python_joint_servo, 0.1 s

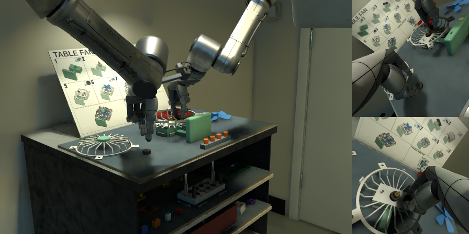R joints 80 32 -120 101 27 -58 129, 633 -62 62, 0 2 -100, 99 -10 0, 6, tips 16 32 134, 18 63 135, 7 47 75, -11 43 67. L joints 69 53 -120 120 0 -53 113, 519 146 68, 0 0 -100, -95 30 0, 19, tips 14 -26 134, 16 -75 135, 7 -46 80, -11 -44 71. Torso joints 834. Camera -245 675 346, 75 -62 -25, -64 -77 -2
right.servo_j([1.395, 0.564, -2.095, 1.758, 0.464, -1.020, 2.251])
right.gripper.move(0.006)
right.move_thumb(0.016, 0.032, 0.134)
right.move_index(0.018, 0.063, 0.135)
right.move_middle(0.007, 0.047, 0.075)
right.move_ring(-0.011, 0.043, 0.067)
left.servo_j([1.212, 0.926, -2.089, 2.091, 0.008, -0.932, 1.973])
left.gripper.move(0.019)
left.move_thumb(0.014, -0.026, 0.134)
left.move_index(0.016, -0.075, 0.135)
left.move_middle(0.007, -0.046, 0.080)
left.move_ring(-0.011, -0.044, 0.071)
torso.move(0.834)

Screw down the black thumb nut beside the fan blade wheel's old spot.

right.servo_j([1.372, 0.441, -1.974, 1.685, 0.790, -1.362, 2.510])
right.gripper.move(0.000)
right.move_thumb(0.018, 0.052, 0.128)
right.move_index(0.020, 0.048, 0.129)
right.move_middle(0.007, 0.047, 0.072)
right.move_ring(-0.011, 0.043, 0.064)
left.servo_j([1.212, 0.927, -2.089, 2.090, 0.008, -0.930, 1.973])
left.move_thumb(0.014, -0.025, 0.134)
left.move_middle(0.007, -0.047, 0.080)
